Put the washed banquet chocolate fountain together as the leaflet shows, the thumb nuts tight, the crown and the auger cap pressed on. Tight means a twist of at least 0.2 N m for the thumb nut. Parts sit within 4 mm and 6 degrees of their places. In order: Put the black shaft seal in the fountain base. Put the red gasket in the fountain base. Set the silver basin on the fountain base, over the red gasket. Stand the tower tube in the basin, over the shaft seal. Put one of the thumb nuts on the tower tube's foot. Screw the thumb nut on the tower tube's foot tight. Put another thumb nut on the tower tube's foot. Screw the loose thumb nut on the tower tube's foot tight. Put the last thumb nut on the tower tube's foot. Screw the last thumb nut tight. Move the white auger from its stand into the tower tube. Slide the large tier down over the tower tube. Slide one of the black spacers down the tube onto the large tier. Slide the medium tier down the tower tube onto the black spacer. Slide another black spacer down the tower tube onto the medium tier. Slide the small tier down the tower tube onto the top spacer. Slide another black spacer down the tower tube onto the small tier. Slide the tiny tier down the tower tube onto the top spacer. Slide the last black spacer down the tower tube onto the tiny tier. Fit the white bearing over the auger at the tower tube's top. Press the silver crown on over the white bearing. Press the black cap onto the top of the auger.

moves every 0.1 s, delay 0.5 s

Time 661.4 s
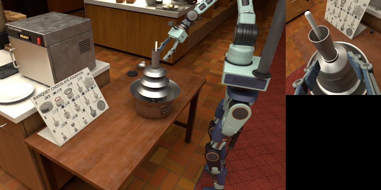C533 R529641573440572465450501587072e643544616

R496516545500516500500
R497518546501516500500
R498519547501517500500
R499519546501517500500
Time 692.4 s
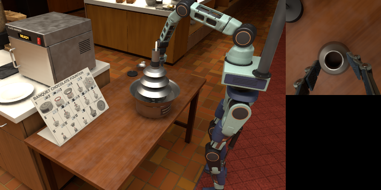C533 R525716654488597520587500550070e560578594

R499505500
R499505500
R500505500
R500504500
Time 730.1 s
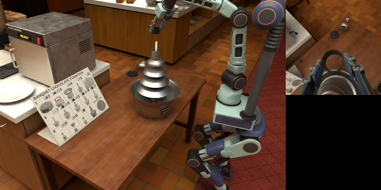C533 R518608594474582550589501545049e619580548

R500500471
R501502471
R502502472
R501504475
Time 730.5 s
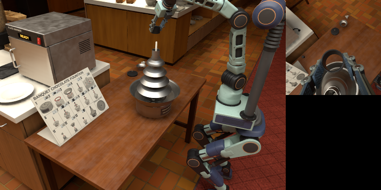C533 R518604580475582551590501543049e618580545

R500506479
R500509484
R500511488
R500513493
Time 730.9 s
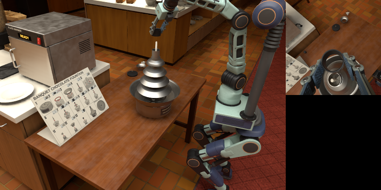C533 R518604567475582551590501543049e617581543

R501516497
R501517499
R500517500
R500515500
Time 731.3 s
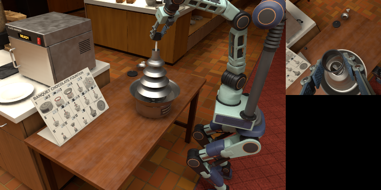C533 R518608560475582551590501543049e617581542

R500513500
R500509499
R500506499
R500503500
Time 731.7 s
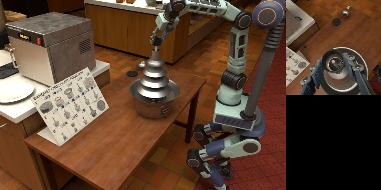C533 R518615559475582551590501543049e620580543

hold
hold
hold
hold
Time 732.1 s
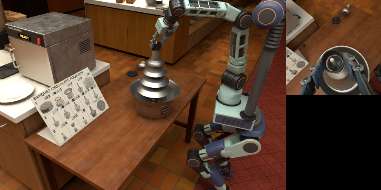C533 R518620559475582551590501543049e620580544

R499501500
R499502500
R500503500
R500504501
R500504501
R500504500
R500505500
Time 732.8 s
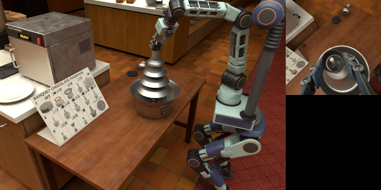C533 R518620559475582551590501543049e620580543

R500506500
R500505500
R500505500
R500505500
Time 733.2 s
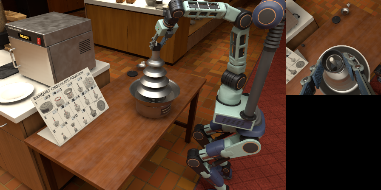C533 R518622559475582551590501543049e621580544

R501506500
R501506500
R500505500
R500505500
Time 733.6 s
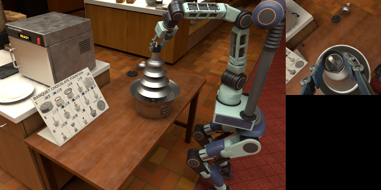C533 R518624559475582551590501543049e621580544

R500506500
R500506500
R500505500
R500505500
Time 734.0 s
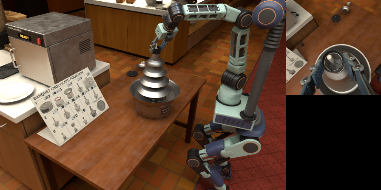C533 R518627559475582551590501543049e622580544

R500505500
R500504500
R500503500
R500502500
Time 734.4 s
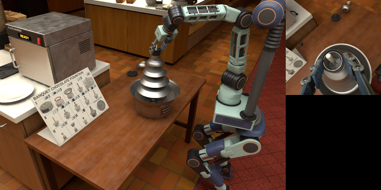C533 R518629559475582551590501543049e622580544

R500503500
R500503500
R500503500
R500503500
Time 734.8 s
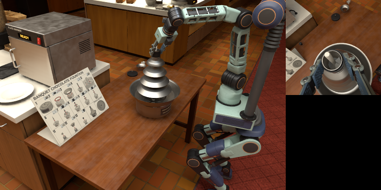C533 R518631559475582551590501543049e622580544

R500503500
R500504500
R500500500
hold
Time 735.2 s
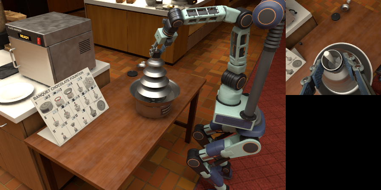C533 R518632559475582551590501543049e622580544

hold
hold
hold
hold
R500500500500500500520
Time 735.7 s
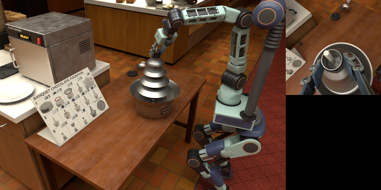C533 R518633559475582551590501543049e622580544

hold
hold
hold
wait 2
R500498500
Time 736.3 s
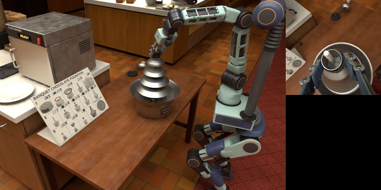C533 R518633559475582551590501543062e622580544

R500496500
R500493499
R500490498
R501484498
R502479497
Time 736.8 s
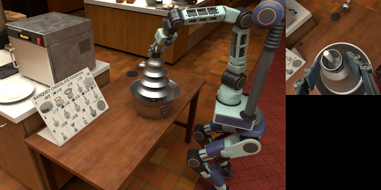C533 R518632559475582551590501543070e622580544

R502474497
R502472497
R502471500
R501472504501500500490
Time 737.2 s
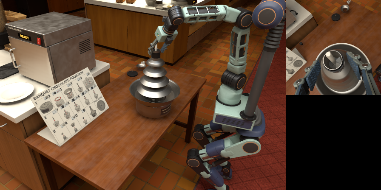C533 R518628558475582551590501543070e622580544

R500476513501499500500
R499483521502498501500
R498489530502497501500
R497494538503497501500
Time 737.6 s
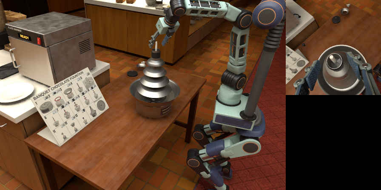C533 R519616557475583550590501543070e620580543

R495499543503497502500
R495502545503496502500
R495502546503496502500
R495502547503496502500
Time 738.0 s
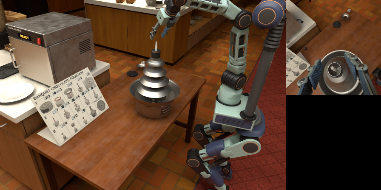C533 R519607566473581551589501546060e621580545

R495504546503496502500
R496505545503496502488
R496509543502497502500
R496512541502497502500
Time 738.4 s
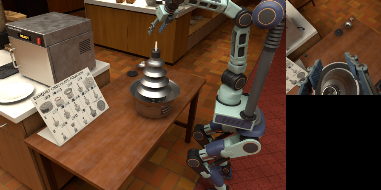C533 R517608585468579553586501551060e624579548

R497517540502498502500
R498520539502498502500
R498524538502498501500
R498527537502498501500
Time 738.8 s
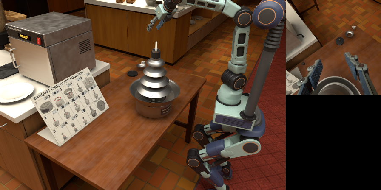C533 R515610605464576554583501555053e625579550

R498528536502498502500
R498527536501498502500
R498527538501498501500
R498527538502498501500
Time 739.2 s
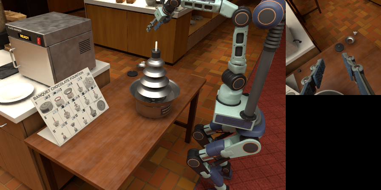C533 R514619622460574555582501558048e623580551

R499527537502498502500
R499527537
R498527538501499501500
R498527538502498501500
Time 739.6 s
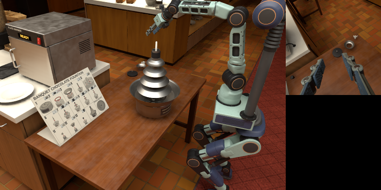C533 R514631638458572555580501560048e618580553

R498527537502498502500
R499527537502498502500
R498527537
R498527537501498501500
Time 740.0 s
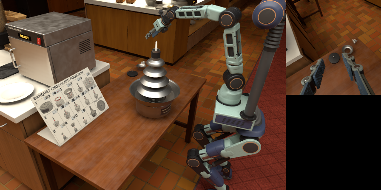C533 R513642655455570556579501562048e609583557

R497527537502498502500
R498527538502498502500
R497528536501498502500
R497528536501498502500
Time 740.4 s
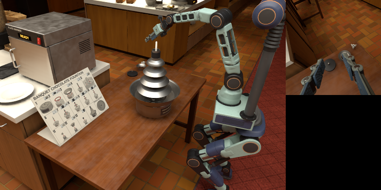C533 R513654672453568556577501564048e601587566

R496528536501498501500
R496528534501498501500
R495529532
R495530532501499502500
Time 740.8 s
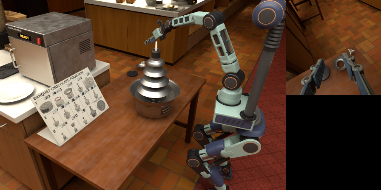C533 R512666688450566556575501566048e597593581

R493531529e493528529
R493531528
R490531526
R491531526
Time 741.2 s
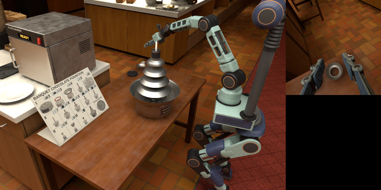C533 R512678704448565556574501567048e595603597

R491532526
R492532526
R492530523
R493529520
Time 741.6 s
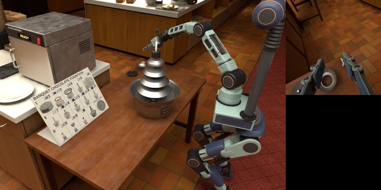C533 R509691717447564556573501568048e591617609

R494528515
R496526511
R497521507
R498517503
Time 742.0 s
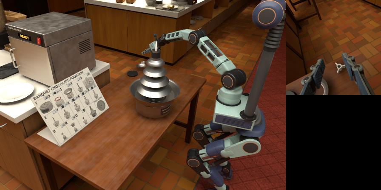C533 R506705728447564556573501568048e587634618

R499512501
R499509500
hold
R500502499
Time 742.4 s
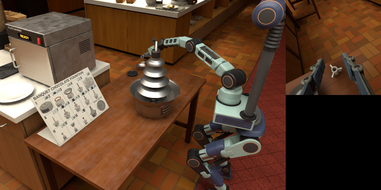C533 R505716734447564556573501568048e586648623

hold
R500500500
hold
hold
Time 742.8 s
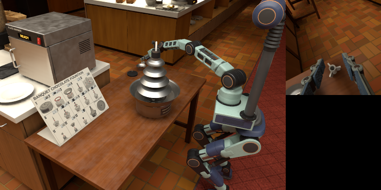C533 R504720734447564556573501568048e586651623

R500501499500500500495
R500503500
R499504500
R499506500
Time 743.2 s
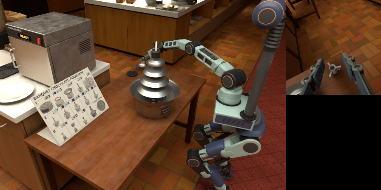C533 R504720734447564556573501568048e586651623

R499506500
R500506500
R500505500
R499505500
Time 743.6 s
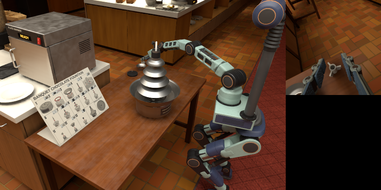C533 R504721734447564556573501568043e586651623

R499506500
R499506499
R500505500
R500503500
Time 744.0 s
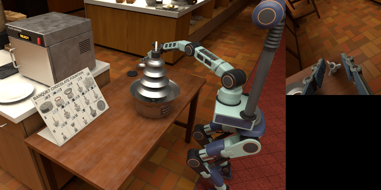C533 R504724734447564556573501568043e586653624

hold
hold
R500500500500500500476
hold
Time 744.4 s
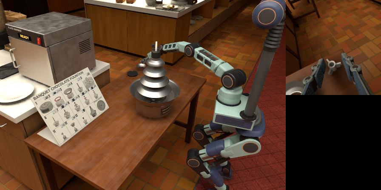C533 R504726734447564556573501568043e585655624

hold
hold
hold
hold
R500499500
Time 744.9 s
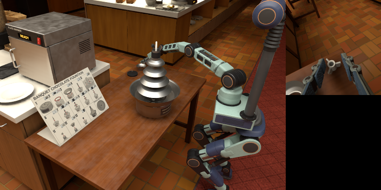C533 R504726734447564556573501568037e586655624

R500497500
R500496500
R500495500
R499494500
R499493500
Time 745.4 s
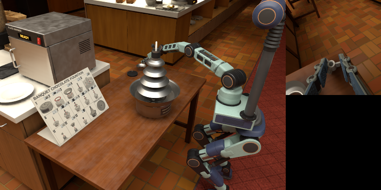C533 R504726734447564556573501568031e586655624

R500494500
R501495500
R500496500
R500496500
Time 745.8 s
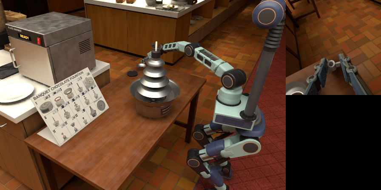C533 R504724734447564556573501568031e585653624

hold
hold
hold
hold
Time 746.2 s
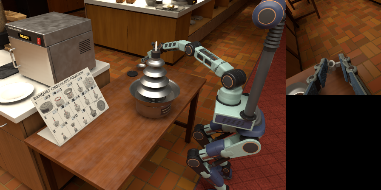C533 R504722734447564556573501568031e585652623

hold
Re505500503
hold
Re507500504
R500499500
R501498499
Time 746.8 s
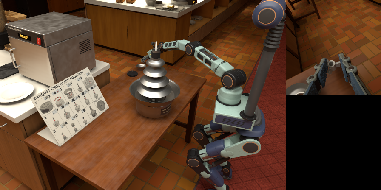C533 R504721734447564556573501568031e585652623

R501496497
R502494496
R502491495
R502489493
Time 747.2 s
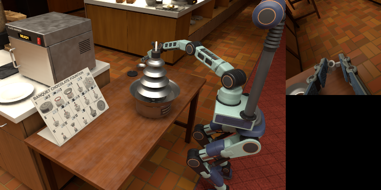C533 R504721734447564556573501568031e588651625

R503486491
R503483489
R504479487
R504478484
